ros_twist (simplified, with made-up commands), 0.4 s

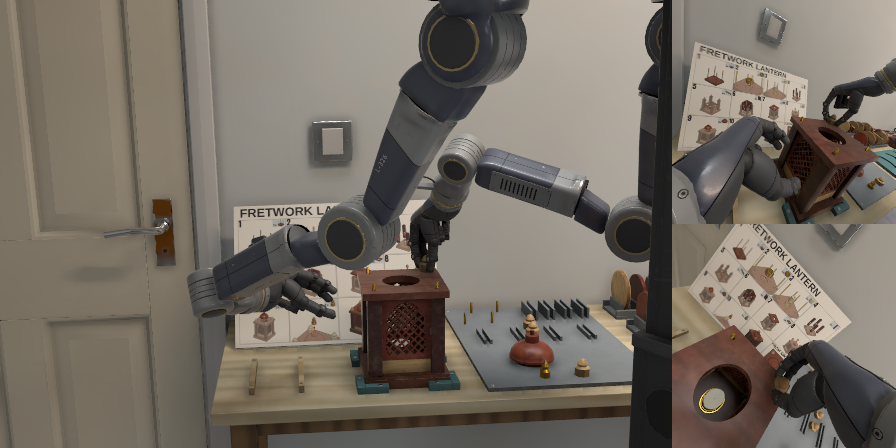R 486 -44 185, 0 0 -100, 96 -27 0, 18, tips 15 30 124, 24 62 125, 6 63 126, -10 42 56, -22 42 51. L 502 165 144, -35 -80 -49, -84 51 -22, 51, tips 15 -14 125, 24 -80 126, 6 -80 126, -10 -40 66, -21 -39 59. Base. Camera -662 887 581, 82 -53 -21, -54 -84 -3

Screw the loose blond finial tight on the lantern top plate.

right_twist: {linear: {x: 0.000, y: 0.001, z: 0.000}, angular: {x: 0.00, y: -0.01, z: -1.51}}
right_gripper: {position: 0.003}
right_thumb: {thumb_x: 0.000, thumb_y: 0.000, thumb_z: 0.000}
right_index: {index_x: 0.000, index_y: 0.000, index_z: 0.000}
right_middle: {middle_x: 0.000, middle_y: 0.000, middle_z: 0.000}
right_ring: {ring_x: 0.000, ring_y: 0.000, ring_z: 0.000}
right_little: {little_x: 0.000, little_y: 0.000, little_z: 0.000}
left_twist: {linear: {x: 0.000, y: 0.000, z: 0.000}, angular: {x: 0.00, y: 0.00, z: 0.00}}
left_gripper: {position: 0.051}
left_thumb: {thumb_x: 0.000, thumb_y: 0.000, thumb_z: 0.000}
left_index: {index_x: 0.000, index_y: 0.000, index_z: 0.000}
left_middle: {middle_x: 0.000, middle_y: 0.000, middle_z: 0.000}
left_ring: {ring_x: 0.000, ring_y: 0.000, ring_z: 0.000}
left_little: {little_x: 0.000, little_y: 0.000, little_z: 0.000}
cmd_vel: {linear: {x: 0.000, y: 0.000}, angular: {z: 0.000}}
